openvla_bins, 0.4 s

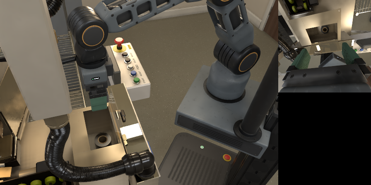R -115 -3 667, -3 71 70, -29 -68 68, 94. Camera 1583, 1 -71 -71

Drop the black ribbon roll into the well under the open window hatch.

done
